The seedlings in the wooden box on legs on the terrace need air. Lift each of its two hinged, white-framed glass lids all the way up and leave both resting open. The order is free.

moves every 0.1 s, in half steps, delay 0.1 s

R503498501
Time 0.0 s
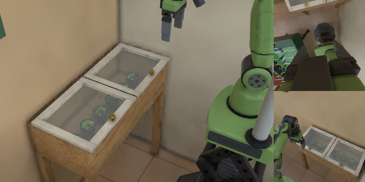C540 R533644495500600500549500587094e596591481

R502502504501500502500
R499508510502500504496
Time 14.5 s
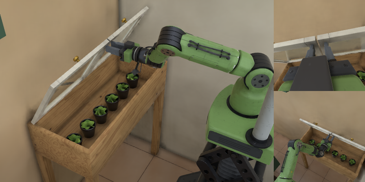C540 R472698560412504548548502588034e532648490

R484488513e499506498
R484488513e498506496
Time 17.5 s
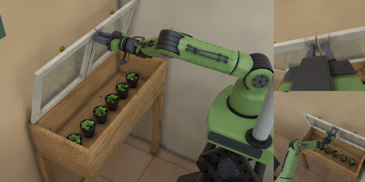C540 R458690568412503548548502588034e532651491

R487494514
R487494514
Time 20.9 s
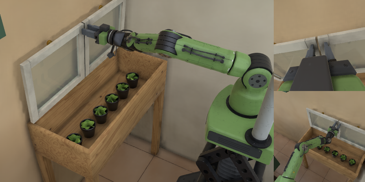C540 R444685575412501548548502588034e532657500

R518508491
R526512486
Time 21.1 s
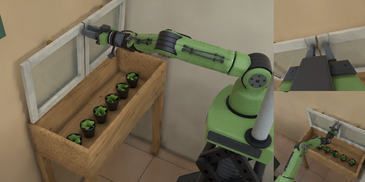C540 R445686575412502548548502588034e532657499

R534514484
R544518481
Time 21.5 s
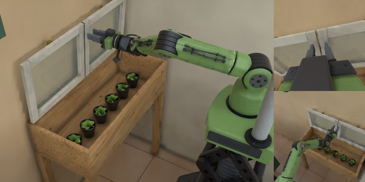C540 R452690571412502548548502588034e532654495

R563530469500500500529
R566532467
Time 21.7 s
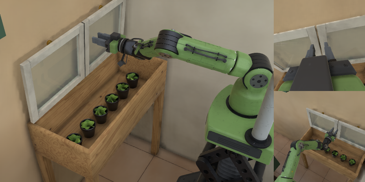C540 R458693568412502548548502588034e531652493

R565534465500500500540e503490501
R560530468e506492515
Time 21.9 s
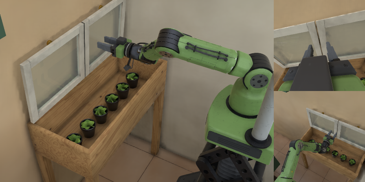C540 R465697564412502548548502588054e532650492

R552526474498500501526
R542520482
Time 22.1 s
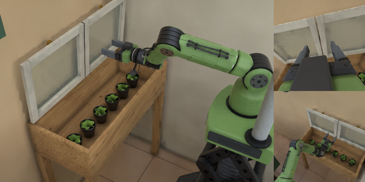C540 R471700560412502548548502588080e532649493

R534516486
R524510489
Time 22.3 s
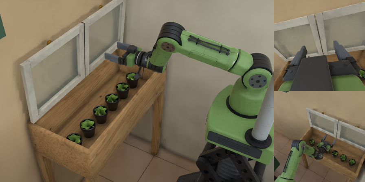C540 R476703558412502548548503588094e534647497

R517504493
R509500495
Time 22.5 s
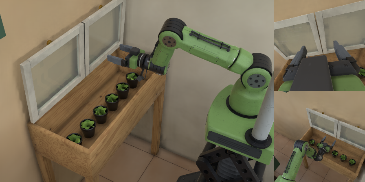C540 R478704557412502548548503588094e535647502

hold
hold
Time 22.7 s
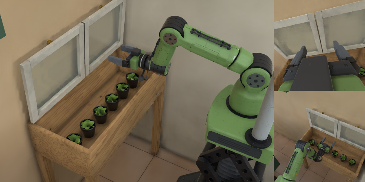C540 R479704556412502548548503588094e536646504

hold
hold
hold
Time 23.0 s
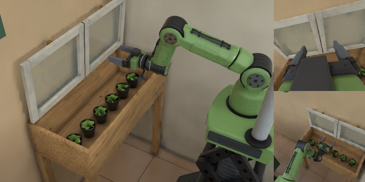C540 R479704556412502548548503588094e536646504

R505498502
hold
hold
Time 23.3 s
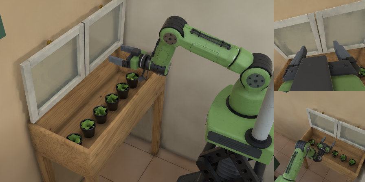C540 R479704556412502548548503588094e536646504

hold
hold
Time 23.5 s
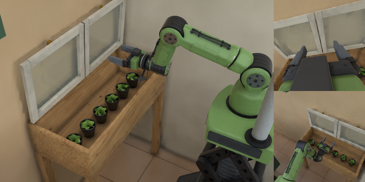C540 R479704556412502548548503588094e536646504

hold
hold
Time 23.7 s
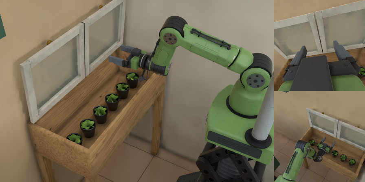C540 R479704556412502548548503588094e536646504

hold
hold
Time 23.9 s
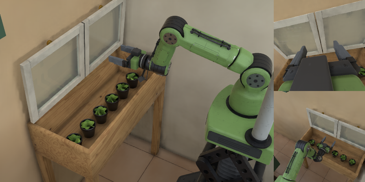C540 R479704556412502548548503588094e536646504

hold
hold
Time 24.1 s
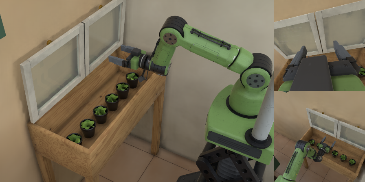C540 R479704556412502548548503588094e536646504

done
